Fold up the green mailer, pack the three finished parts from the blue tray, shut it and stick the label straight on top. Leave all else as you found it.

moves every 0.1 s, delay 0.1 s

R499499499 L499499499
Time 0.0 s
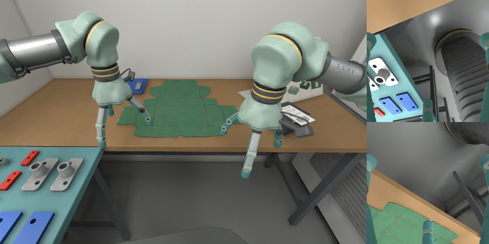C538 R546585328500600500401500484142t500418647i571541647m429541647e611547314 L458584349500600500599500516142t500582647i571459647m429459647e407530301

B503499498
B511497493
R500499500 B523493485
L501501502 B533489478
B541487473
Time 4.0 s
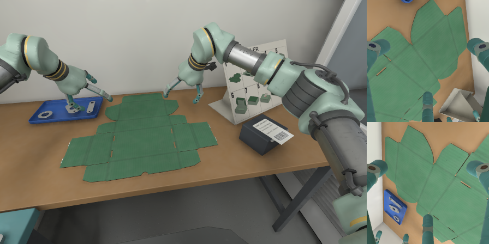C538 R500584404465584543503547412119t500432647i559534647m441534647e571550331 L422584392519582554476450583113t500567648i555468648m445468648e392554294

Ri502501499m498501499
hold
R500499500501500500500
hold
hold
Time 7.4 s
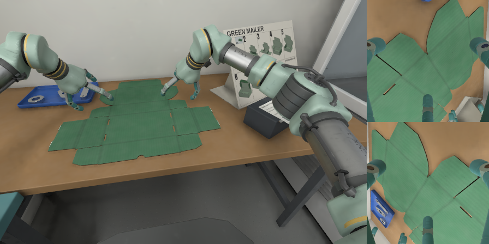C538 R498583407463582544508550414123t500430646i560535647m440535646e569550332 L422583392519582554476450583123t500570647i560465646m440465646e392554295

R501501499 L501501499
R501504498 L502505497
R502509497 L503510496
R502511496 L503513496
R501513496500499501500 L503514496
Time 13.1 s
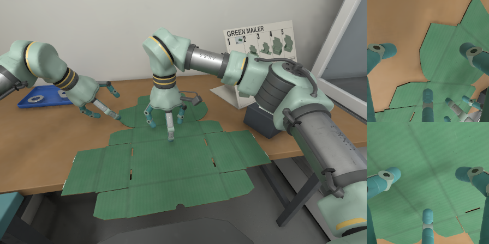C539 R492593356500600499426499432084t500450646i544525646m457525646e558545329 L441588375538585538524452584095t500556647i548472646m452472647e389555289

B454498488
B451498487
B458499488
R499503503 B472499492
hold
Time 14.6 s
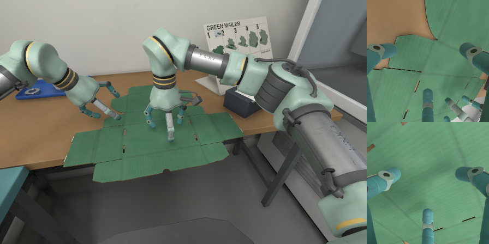C538 R491592356500600500426500432084t500450646i544525646m457525646e557545332 L441587375538585538525451584095t500556647i548472646m452472647e388555292

R503506497 L501503498
R504513496501499500500 L501507497
R504517496 L502511496500499500500
R502515497 L502511496
R502509498503500501500 L502507497501499500500
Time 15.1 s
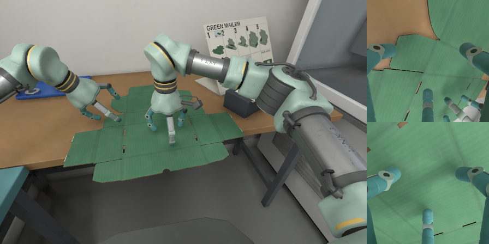C538 R492596356500600500427500432084t500450646i544525646m457525646e558548332 L441589375537585538524451584095t500556647i548472646m452472647e388557291

R502503498506500502500
R502499497509500502500
R502498497511500502500i500500501 L501499499
R502498497511500502500
R502498497510500502500i500499501
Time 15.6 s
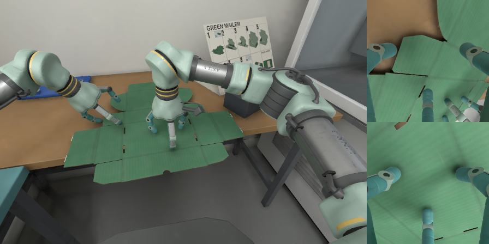C538 R492597355498600508427504432084t500450646i543525646m457525646e561550333 L441592375537584539523451584095t500556647i548472646m452472647e387558291

hold
R501500499504500501500 L503498499
R501500499 L510499501
L517499502
L516499502
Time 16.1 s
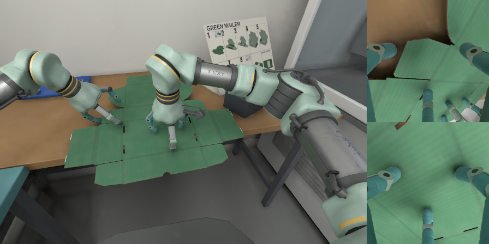C538 R493597355496598517427509433084t500450646i543525646m457525646e563550333 L441592375537584539523451584095t500556647i548472646m452472647e387558291

L510498500
L505493499
R501500500500500500500 L505487498
R501501500498500500500i500498501 L508479497499500500500
R501501501496500499500 L513473498497500499500
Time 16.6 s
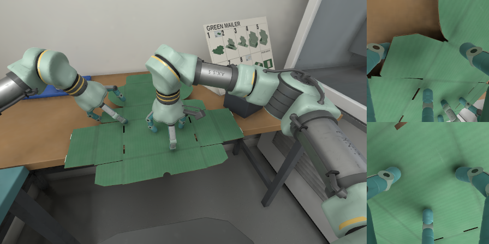C538 R493597355496599517427509433084t500450646i543525647m457525646e563550332 L446590375537584539523451584096t500556647i549472646m452472647e390556293

R501502501494500499500 L519473501494500499500i500501501
R501503501493500498500 L525476506492500498500i499501501
R501504502493500498500i500499500 L529483510490500498500
R501504502493500498500 L532490514490500498500
R501505502493500498500 L532496514492500499500i496502500
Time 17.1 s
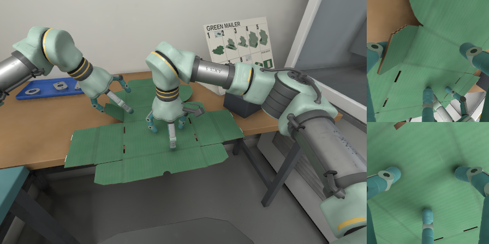C538 R492597355498600508427504432084t500450646i543525647m457525646e560549333 L454581377539587531522459588097t500556647i551471647m452472647e400549301

R501505501493499498500i500499500 L532502513494500499500
L531507511i496502500
Rm500500501 L531512509i496502500
R501503500500500500500m500501501 L528518506
L524522503500500500500i497503500
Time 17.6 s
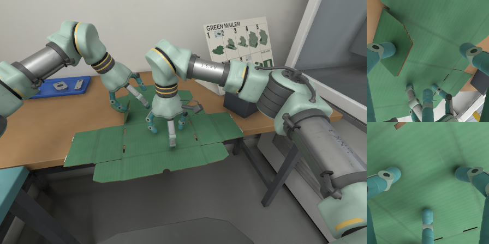C538 R492598356499600500427500432084t500450646i543525646m456524646e558549333 L466583382540588524522465591096t500556647i549471647m452472647e411548306

L518522502
L512519501
R501503499 L507511500
R502502499 L503504499i499500500
R507497500 L501495498499500501500i500499501
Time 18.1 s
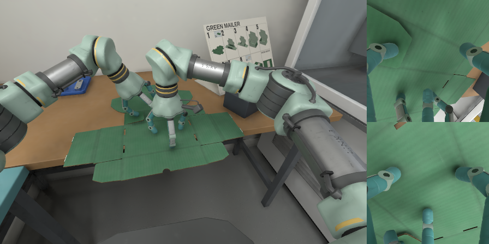C538 R492598356499600500427499432084t500450646i543525646m457525647e559549333 L473590383540588524522465591094t500556647i547474646m452472647e415552309

R514489503 L500486498497500502500
R524477510500502502500m501501500 L499471496496501504500i501497501
R532467517500505505500t500497500i502501500m498501500 L499460490494503508500
R535468529499511512500i502502500 L500466477494509512500i501498500
R534474540498516518500t500496500i504503500m497501500 L501481464494516516500t500496500i498501500m502501500
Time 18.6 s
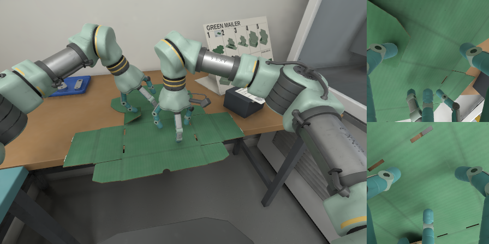C538 R499592358497600500425498433085t500450646i544524647m456526647e564546331 L472584382536591520525470592095t500556647i547472647m452472647e419545309

R532482549497520522500t500496500i504503500m496502500 L502498455495521518500t500495500i495503500m505503500
R530487553498521524500 L502507452495524518500t500489500i487508499m513508499
R527494553501522525500 L503511450495524518500t500482498i477514496m523513496
R525500550506522525500 L504513450495524518500t500477496i473516493m527516493
R520506542508520521500 L509518456496521516500t500505500i507496500m493496500
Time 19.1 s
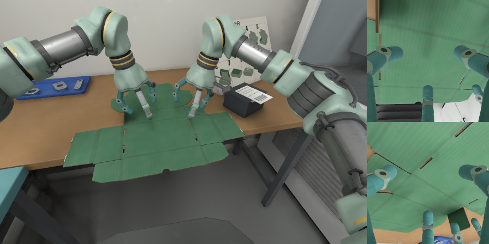C538 R510585378468595502415472455095t500445647i548528647m452528647e578551330 L472582365516598506555486582070t500545646i536479646m464479646e419535307

R516507532509515516500 L514524466497517513500
R509505519507509510500 L517524480498511508500
L515521491e515514509
L510513498499502501500
R499499499
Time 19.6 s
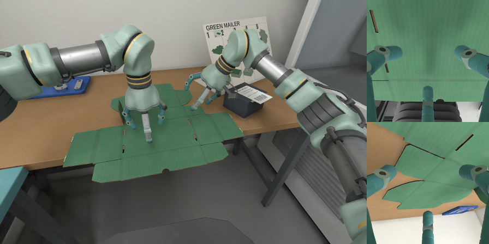C538 R516587391450585519415457469095t500444646i548528647m452528647e585562328 L477590352500600501573500568082t500549646i542476646m458476646e421535308

hold
hold
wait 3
R497499498 L498499499
hold
R497499497
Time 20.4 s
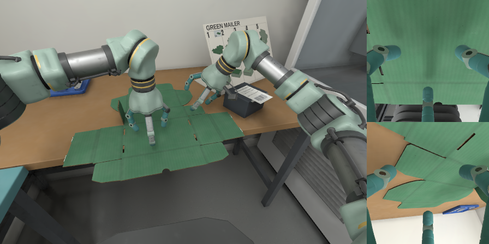C538 R516587391450584519415457469095t500444646i548528647m452528647e585562328 L478592352500600500573500568083t500550646i543475646m457475646e423536309

hold
hold
hold
R500502500 L499506498
R500507501 L498514497
R501510502 L498518497
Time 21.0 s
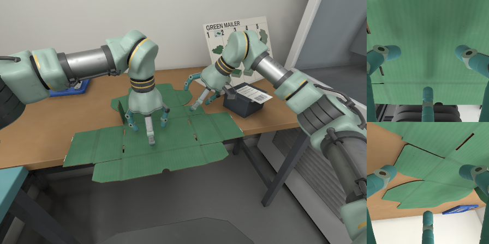C538 R515587391450584519415457469095t500444646i548528647m452528647e586562328 L478592352500600500573500568083t500550646i543475646m457475646e423537309

R501511502 L499516498
R501507501500501500500 L499508498503500500500
L500502498506500501500
L499501497509500502500m500500501
R499499499 L499500497511500502500i501500501
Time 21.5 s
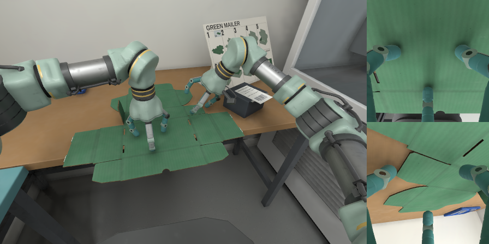C538 R516591392450584519415457469095t500444646i548528647m452528647e586565328 L478597352500600502573499568083t500550646i543475646m457475646e421540309

L499500497511500502500
L500500497510500502500
L500500498507500501500
R498499499 Lm499499501
R490499497
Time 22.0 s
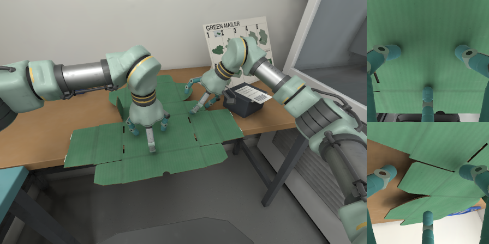C538 R516591393450584519415457469095t500444646i548528647m452528647e585565328 L478597352497599516574492567083t500550646i543475647m457475646e418539308

R483499496
R484499495
R490498497
R496493497
R496487496 Lm498500501
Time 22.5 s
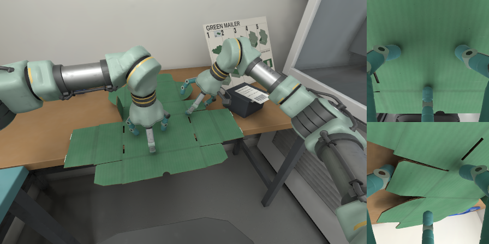C538 R512591392450584519415457470096t500443646i548528647m452528647e583565329 L478597352497599516574491567083t500550646i543475647m457475646e418539308

R493478495499500499500 L498502500499500500500
R488473494497500499500 L498503501496500499500
R481472494494500499500t500503501 L498503501494500499500i502501499
R475476494492500498500 L498504501493500498500
R469483495490500498500 L498505501493500498500m498500501
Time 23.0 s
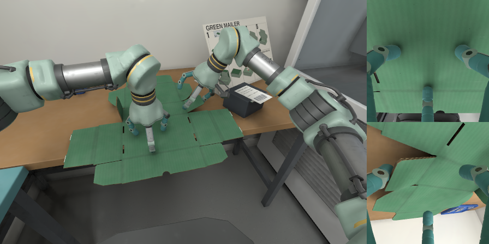C538 R508583390451586516415456471096t500443647i548528647m452528647e577557331 L478597352497599511573494568083t500550646i543475646m457475647e419539308

R466490497490500498500t500503500 L498505501494500498500
R465498497492500498500 L499506501494500499500
R465503496494500498500 L499506501494500499500i502500501
R466508494 L499506501496500499500
R468512493498500500500
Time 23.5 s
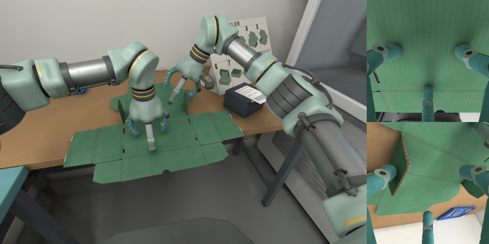C538 R494581389453588505413456476095t500444647i548528647m452528647e561551333 L478597352500600501573500568084t500550646i543475646m457475647e422540309

R472518493
R476523494e483520501 Li502500501
R483522495e488520500
R489519496t500501499
Lm499500500
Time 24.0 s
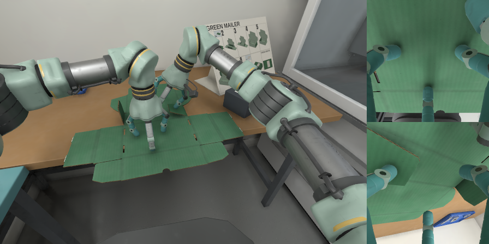C538 R484589386453588504414455477095t500445647i548528647m452528647e556558333 L478598353500600500573500568083t500550646i543475646m456475647e422540310

R498503498500500500500 L499505498i503500501
R500491499499500498500t500499500 L496502497
R503479497499500495500 L490497494500500500500
R512464490501500491500 L483490491500498500500m499499501
R520458478504501488500t500499501 L477483488500495500500i503498501
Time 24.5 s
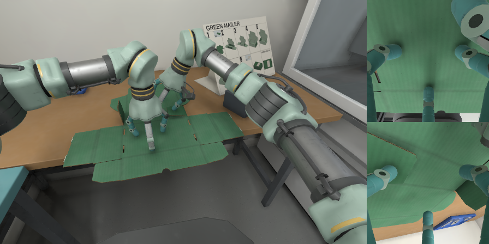C538 R484587386456590504412458477095t500445646i548528647m452528647e554553333 L476597351500600500573501568084t500550646i544477647m456476647e419539308

R528467468509502487500 L480482490501491499500i500499500m501499500
R532483462512503489500 L486486494501487500500i498499499
R534497459513503491500 L492492499500484500500
R534505453514503491500 L495495502500481500500
R534510446515503489500 L496497504500478500500t500498500i498501500m502501500
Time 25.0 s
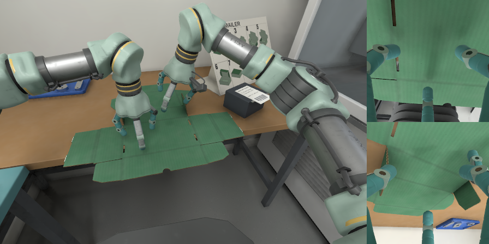C538 R496578373472594518406476476095t500444647i548528647m452528647e573548331 L470592349500600500561500579084t500550646i543475647m456475647e414537306

R528515438515503488500 L496498504500476500500t500497500i496502500m504502500
R520520432513503488500 L497499505500474500500t500498500i499501500m501501500
R512524429511503488500 L497499505500474500500t500497500i497502500m503502500
R508527428509502488500 L497500505500474500500t500490499i489507498m511507498
R505529436507502489500 L497499505500474500500t500499500i498501500m502501500
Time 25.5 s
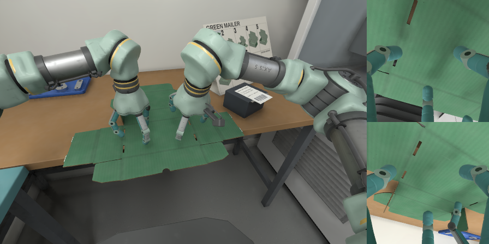C538 R506584351486592537403495477095t500444647i548528647m452528647e581548329 L468592351500600500534500594079t500547646i541476647m459476647e414538306

R503531448505502491500 L497499505500473500500t500500501e503509503
R501528467 L497499506500473500500t500503501
R500522482 L497499508500474500500t500501500m498499500
R500514493500500499500 L496500512500477500500
L496501515500481500500
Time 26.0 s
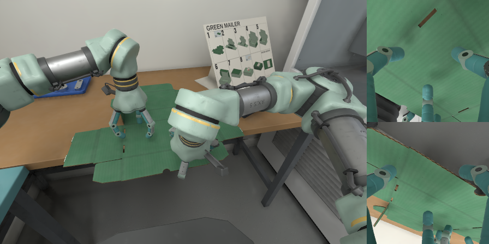C538 R508597332498590544402507480095t500444647i548528647m452528647e574549331 L467592355500600500492500600074t500545647i539478647m461477647e416540307

L496501516500487500500
L496501516
L496500513
L497500510
L498500506
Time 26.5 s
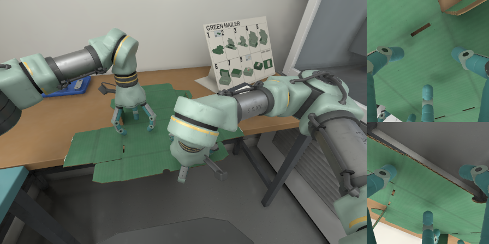C538 R508598331498590544402508480095t500444647i548528647m452528647e573549331 L465593362500600499478501597074t500545647i539477647m461477647e419541309

hold
hold
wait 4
R500498500
hold
hold
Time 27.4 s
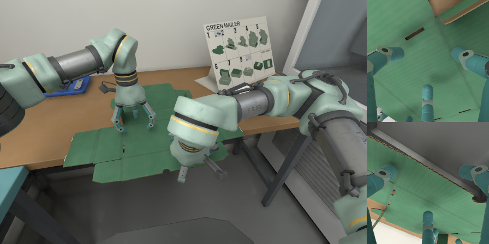C538 R508598332498590544402508480095t500444647i548528647m452528647e573549331 L465593363500600500478500597074t500545647i539477647m461477647e420541309

R500499499
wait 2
L500504499
L500509499
L500515499
R500499500 L500517499
R498499506 L500515499
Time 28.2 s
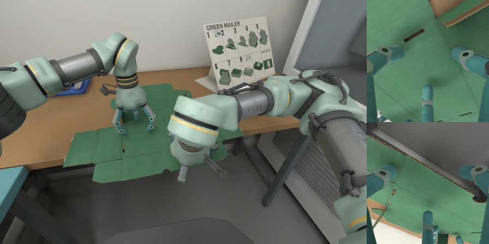C538 R508598332498590544402508480095t500444647i548528647m452528647e573549331 L465596363500600500478500597074t500545647i539477647m461477647e420543309

R496499512 L500511498
R496500512
R497499508 L500511499
R498493504 Lt500499500
R499485503499500500500
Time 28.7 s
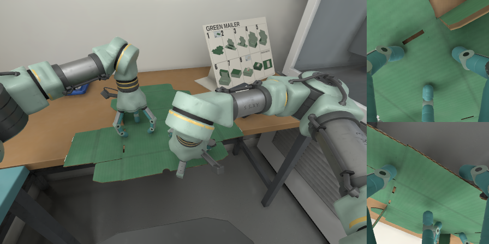C538 R506598335498590544402508480095t500444647i548528647m452528647e574550332 L465598364500600500478500597074t500546646i539478646m461478646e419544310

R498475507498500500500 Li499499502
R497467513497500500500 Lm500500501
R495465520496500500500
R493466526496500500500i495500500 Li499499502m500499501
R492471531496500500500i492500500 Lm500499502
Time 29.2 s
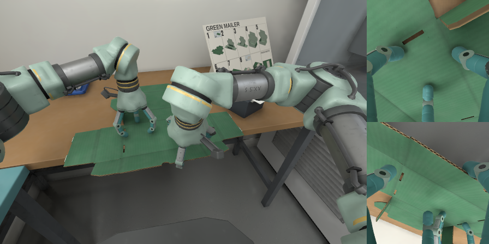C538 R506589339498591541402508479099t500444647i555528646m452528647e574544331 L465598364500600500478500597074t500545646i539478646m461478646e420544310

R491476536496500500500i490500500 Li499499502
R491485541496500500500i488500501
R491494543496501500500i487500501 Lt500499501i499498502
R491505542496501500500i486499501 Lm499498502
R491514538497501500500i486499500 Lt500499500m499497502
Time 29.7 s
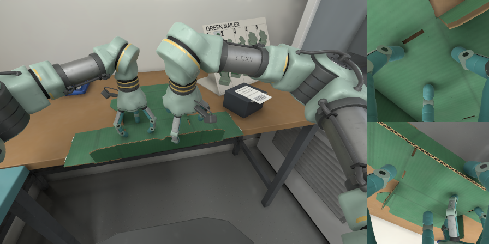C538 R502581355499594534403507478098t500444647i553529646m452528647e571540331 L465598364500600499478501597073t500545647i539478646m461479647e420544310

R492518530498500500500i488498500 Lt500500499
R495516522 Lm499497501
R497511513 Lt500501500
R499505506501501500500
R500500498i489498501 Li499497501m499496501
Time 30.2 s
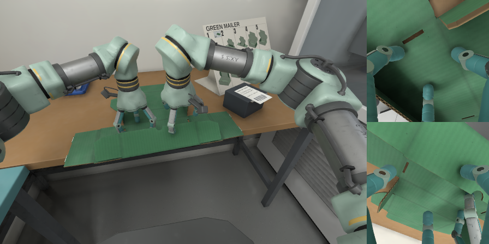C538 R500586364498595530403505477097t500444647i550529646m452528647e568543332 L465598364500600499478501597073t500545646i539478647m461479647e420544311

R502496491503501500500
R504490478504501500500i489498501e507498499
R507486467505501500500t500498500i492499501m498501500e510496498 Lm499496501
R509489458505500500500i496500501e513494497
R512494453505498500500i499501500e514494496 Lm499496501
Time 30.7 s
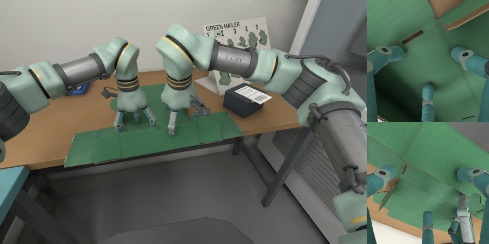C538 R501583357498594533403506478093t500443647i542527647m451529647e571542331 L465598364500600499478501597074t500545647i539477646m461478647e420544310

R518493449502490498500i502501500e520494495
R526488446499480495500i505501500e527489492
R535486448497467492500i507501500e537488488
R541489451496456489500i507501500e545491485
R542498460496449487500
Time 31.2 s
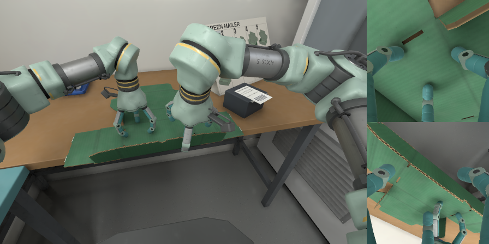C538 R509579338495594535409510460097t500442647i546529647m450529647e579538328 L465598364500600499478501597074t500545647i539477646m461478647e420544310

R540507469497446486500
R537516477498445486500i501500499
R535522483499445486500 Lm498495501
R531533490500446486500
R527543495501450487500
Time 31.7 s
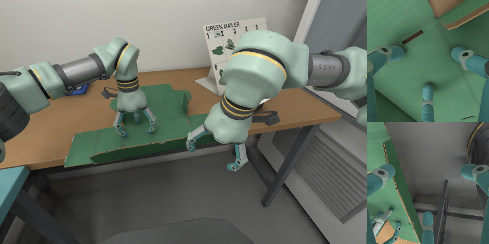C538 R526584325490596525472521406099t500442647i550529647m450529647e601540320 L465598364500600499478501597074t500545647i539477646m461478646e420544310

R520545500502460490500
R513539503502471493500
R507525503501484496500
Lt500501500
Li498498502
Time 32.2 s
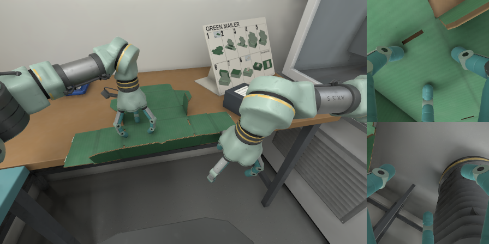C538 R533599325490597522519524405099t500442647i550529646m450529647e608547316 L465598364500600499477501597074t500545647i539477646m461478646e420544310

hold
R499499500
R499499500500500500500
R500499504 L499511498501500500500
R502498511 Lt500499500
R502495522499499502500
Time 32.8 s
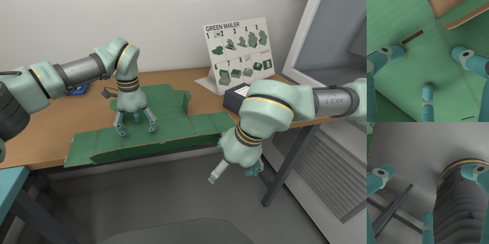C538 R534600325490597522521524405099t500442647i550529646m450529647e609547316 L465598364500600499477501597074t500546647i539477647m461478646e420544310

R500489533496499505500 Lm498495501
R492485539493498507500
R482483540488498507500
R471484535486498504500
R461485527485499500500t500499499
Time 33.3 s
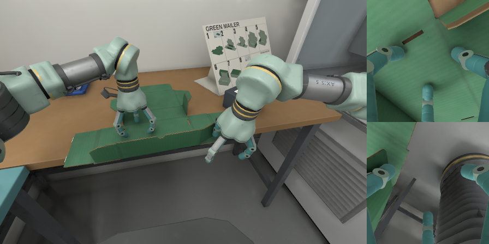C538 R530595340483598510522514403099t500443647i550529646m450529647e606547318 L464598364500600500477500597074t500545647i539477647m461477646e419544310

R454489515488500494500
R451493501493500489500 Li499498501
R456497489498500487500t500498500 Lm498495502
R466498483500500488500
R478498486501500491500t500508500i495497500m506496499
